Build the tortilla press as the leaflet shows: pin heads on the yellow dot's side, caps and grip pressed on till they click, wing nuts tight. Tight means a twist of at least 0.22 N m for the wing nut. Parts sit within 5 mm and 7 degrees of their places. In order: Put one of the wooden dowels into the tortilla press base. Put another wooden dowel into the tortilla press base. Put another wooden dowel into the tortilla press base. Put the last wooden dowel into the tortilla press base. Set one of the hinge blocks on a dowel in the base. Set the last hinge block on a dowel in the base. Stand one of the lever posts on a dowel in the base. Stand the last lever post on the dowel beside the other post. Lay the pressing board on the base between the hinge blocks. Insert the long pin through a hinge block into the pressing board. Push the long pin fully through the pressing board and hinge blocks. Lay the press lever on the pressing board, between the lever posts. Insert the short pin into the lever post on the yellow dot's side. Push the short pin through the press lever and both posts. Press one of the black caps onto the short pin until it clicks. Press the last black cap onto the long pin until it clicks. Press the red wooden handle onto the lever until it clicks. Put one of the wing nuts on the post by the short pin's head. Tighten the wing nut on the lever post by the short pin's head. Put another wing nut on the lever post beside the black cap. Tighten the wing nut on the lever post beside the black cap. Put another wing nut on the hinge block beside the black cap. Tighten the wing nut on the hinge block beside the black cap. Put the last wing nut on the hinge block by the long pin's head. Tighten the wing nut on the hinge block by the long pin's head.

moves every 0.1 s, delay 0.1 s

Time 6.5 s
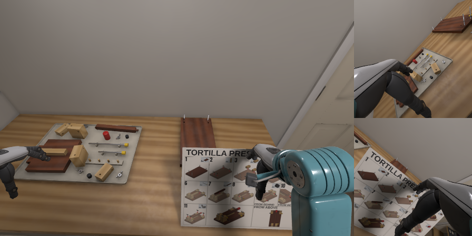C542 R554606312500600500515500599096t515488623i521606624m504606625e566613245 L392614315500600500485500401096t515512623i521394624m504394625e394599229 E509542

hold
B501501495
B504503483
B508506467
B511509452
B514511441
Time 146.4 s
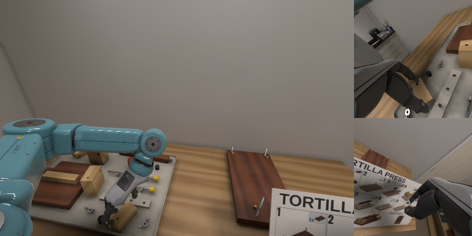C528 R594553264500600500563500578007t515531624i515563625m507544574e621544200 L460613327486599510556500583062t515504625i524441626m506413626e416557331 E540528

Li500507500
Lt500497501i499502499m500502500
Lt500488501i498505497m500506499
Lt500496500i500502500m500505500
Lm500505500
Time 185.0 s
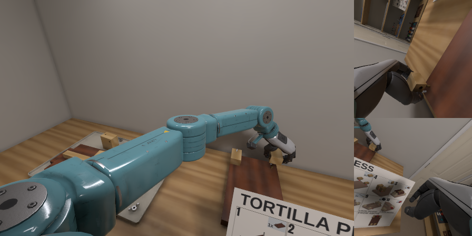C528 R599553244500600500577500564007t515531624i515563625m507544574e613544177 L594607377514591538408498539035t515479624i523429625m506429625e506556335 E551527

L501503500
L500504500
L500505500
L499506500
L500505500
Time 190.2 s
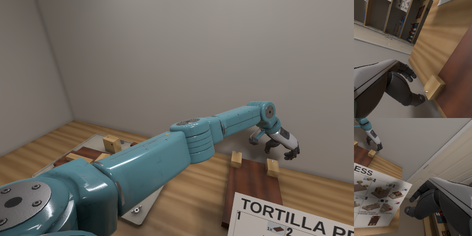C528 R600551246500600500577500564007t515531624i515563625m507544574e614544179 L596602378515591538408499539049t516485625i524421625m506422626e509557333 E551527

R500479500e496481499 L499477499e522458474
R500480500e496481498 L499476495e519452476
R501478500e496480498 L499469495501500499500e508458485
R500477500e496480499 L497467498e499468494
R500479501e496481499 L497469499501499499500e495474498
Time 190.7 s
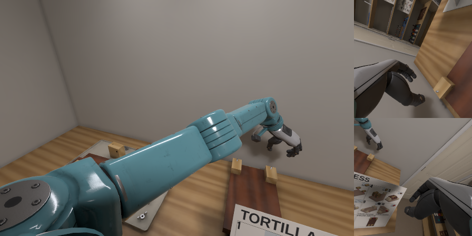C528 R603551248500600500577500564007t515531624i515563625m507544574e615546181 L599600380516591539408499539049t516485625i524421625m506422626e519550326 E551527

R501484501e496483497 L499476499501499499500e493482500
R502492501e498490497 L500486499e495491501
hold
hold
hold
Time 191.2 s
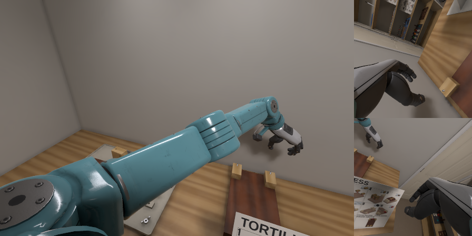C528 R605553250500600500577500564007t515531624i515563625m507544574e615547181 L600600381516590540408499539049t516485625i524421625m506422626e519550327 E551527

hold
R499499499
E499502
E496514
L500500500 E493528
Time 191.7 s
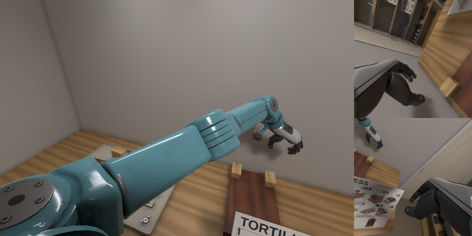C528 R605553250500600500577500564007t515531624i515563625m507544574e615546181 L599599381516590540408499538049t516485625i524421625m506422626e518549327 E551528

E493532
hold
hold
hold
hold
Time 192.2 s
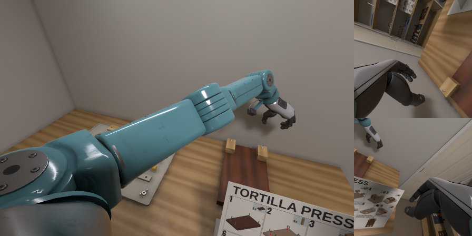C535 R605550253500600500575500566007t515531624i515563625m507544574e616544185 L595597384515590540407499536049t516485625i524421625m506422626e516547328 E549535

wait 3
L499501494497508496500t500504500i500496501m500496500e488514510
L498501486493514492500e482521516
L496500481492515491500i500497500e477529516
L497497475493514492500
L496497472494512493500
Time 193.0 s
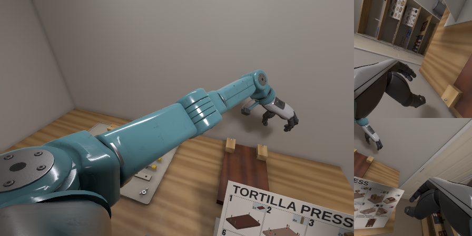C535 R605550253500600500575500566007t515531624i515563625m507544574e616544185 L595597379528591530414510549056t515488625i524418626m506418626e510554332 E549535

L494492462493514493500
L490485451492516492500
L484476446491516491500
L480470447492515492500
L477464450492514493500
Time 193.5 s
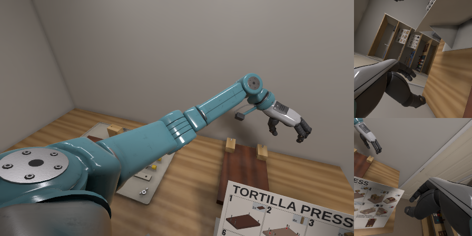C535 R605551253500600500575500566007t515531624i515563625m507544574e616544185 L592590357546588510431528567056t515489625i524417625m506418626e496571336 E549535

L474461454493513493500e479510505
L469459459493511494500
L465459462494509495500
L460461464495508495500
L455465466495507496500
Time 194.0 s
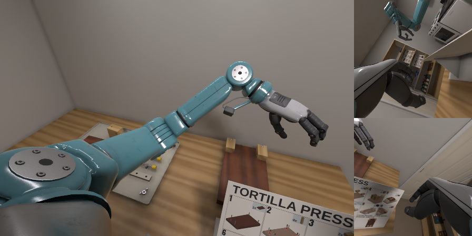C535 R605551254500600500575500566007t515531624i515563625m507544574e616544185 L577570333556582491450543575056t515489625i524417625m506418626e484577339 E549535

L448475469495505497500
L444487471496503498500
L442504475497500499500
L443520478
L446533483499498501500
